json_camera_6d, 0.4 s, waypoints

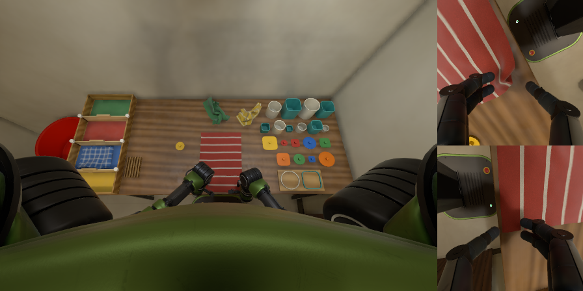R 120 244 953, -9 16 98, -4 -99 16, 32, tips 0 -25 145, 12 24 146, -12 24 146. L -85 223 954, 9 22 97, -57 81 -13, 50, tips 0 34 146, 12 -33 146, -12 -33 146. Base. Head 0 69. Camera 1015, 0 -36 -93
{"right": {"position": [0.120, 0.244, 0.953], "rotation": [-0.995, 0.024, -0.093, -0.039, -0.986, 0.160], "gripper": 0.032, "thumb": [0.000, -0.025, 0.145], "index": [0.012, 0.024, 0.146], "middle": [-0.012, 0.024, 0.146]}, "left": {"position": [-0.085, 0.223, 0.954], "rotation": [0.815, 0.542, -0.204, -0.572, 0.810, -0.132], "gripper": 0.050, "thumb": [0.000, 0.034, 0.146], "index": [0.012, -0.033, 0.146], "middle": [-0.012, -0.033, 0.146]}, "base": [0.000, 0.000, 0.000], "head": [0.000, 1.200]}

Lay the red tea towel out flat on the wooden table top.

{"right": {"position": [0.117, 0.245, 0.937], "rotation": [-0.995, 0.009, -0.104, -0.018, -0.996, 0.086], "gripper": 0.033, "thumb": [0.000, -0.026, 0.145], "index": [0.012, 0.025, 0.146], "middle": [-0.012, 0.025, 0.147]}, "left": {"position": [-0.081, 0.226, 0.940], "rotation": [0.925, 0.353, -0.139, -0.366, 0.927, -0.079], "gripper": 0.050, "thumb": [0.000, 0.034, 0.146], "index": [0.012, -0.033, 0.146], "middle": [-0.012, -0.033, 0.146]}, "base": [0.000, 0.000, 0.000], "head": [0.000, 1.199]}
